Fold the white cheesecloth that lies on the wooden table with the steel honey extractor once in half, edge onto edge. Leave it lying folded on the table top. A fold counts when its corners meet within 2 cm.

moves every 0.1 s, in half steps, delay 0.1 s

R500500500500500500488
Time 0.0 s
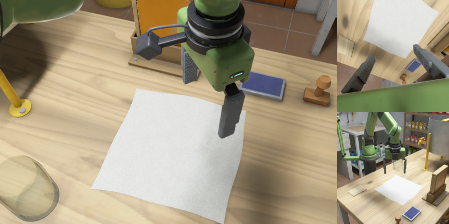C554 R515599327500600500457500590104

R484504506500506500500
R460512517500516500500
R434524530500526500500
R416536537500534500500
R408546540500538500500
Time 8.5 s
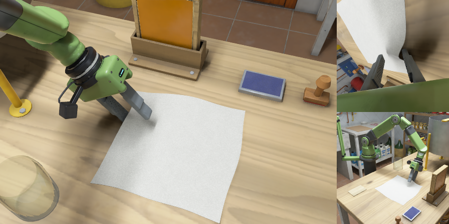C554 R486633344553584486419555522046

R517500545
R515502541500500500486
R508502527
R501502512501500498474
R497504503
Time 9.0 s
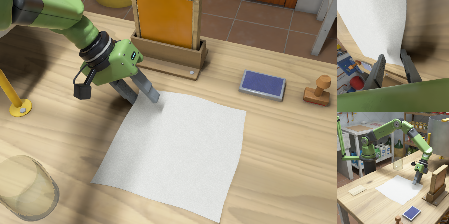C554 R490633354553584485419555522034

R495508502500500500479
R492510503
R492510503
R493508501
R496506500
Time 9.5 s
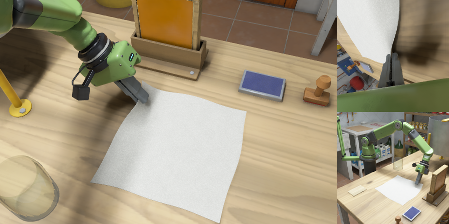C554 R489635355553584485419555522002

R497504501
hold
hold
hold
R504484502505502518500
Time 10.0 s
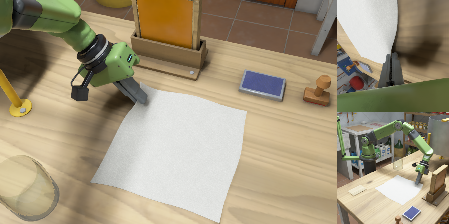C554 R488636355553584485419555522002

R508466501511502535500
R513456501513504545500
R516458498513504545500
R522464494514504543500
R528468491513502541500
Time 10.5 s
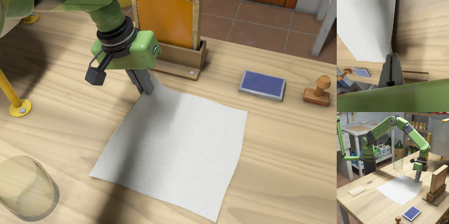C554 R491627355524597493407525528002

R535472485512502538500
R541476481511500535500
R545482476509500528500
R548490475506500522500
R551496472504500517500
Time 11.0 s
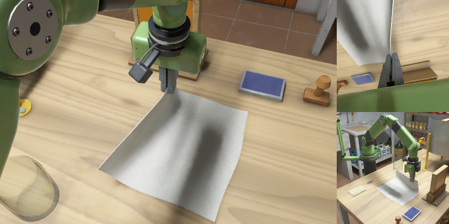C554 R501621350494600503405493530002

R554502471502500514500
R557508470503500512500
R559516471504500511500
R559524476504500511500
R557530479502500510500
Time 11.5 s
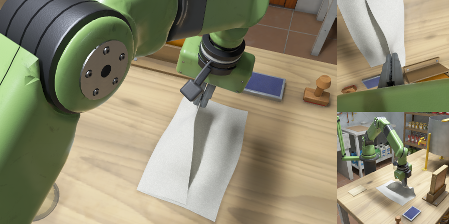C554 R515623343482598506406481530002

R554532487502500510500
R549534493503500508500
R546538499503500508500
R540538503503500508500
R525524502
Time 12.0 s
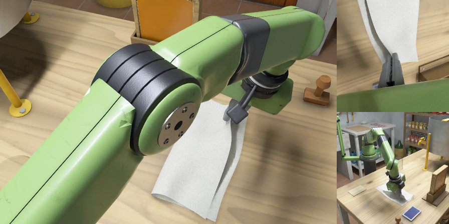C554 R528632340474596508408472529002

hold
R502500501
R500500500
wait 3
R500500500499500502520
hold
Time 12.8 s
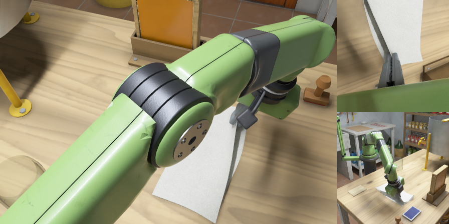C554 R530634341473596509409471529002

hold
hold
hold
hold
R504496500500500500504
